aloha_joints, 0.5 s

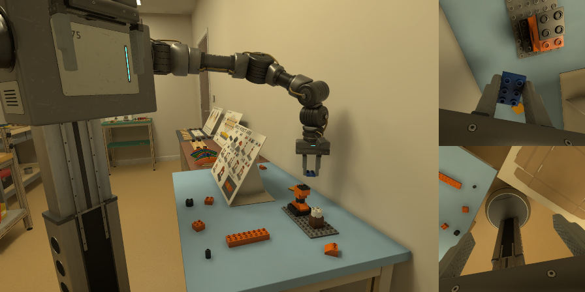R joints 142 21 -109 131 -58 37 -158, 363 -132 487, 0 0 -100, 0 -100 0, 110. L joints 85 45 -114 63 -63 9 39, 570 487 134, 0 0 -100, -95 -30 0, 31. Torso joints 924. Camera 739 -378 439, -53 81 -23, 84 54 -3
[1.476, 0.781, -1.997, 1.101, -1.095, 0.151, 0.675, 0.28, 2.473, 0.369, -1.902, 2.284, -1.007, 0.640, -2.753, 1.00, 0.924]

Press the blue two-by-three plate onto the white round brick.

[1.442, 0.567, -1.837, 1.053, -1.225, 0.065, 1.208, 0.18, 2.471, 0.370, -1.904, 2.282, -1.008, 0.639, -2.757, 1.00, 0.924]
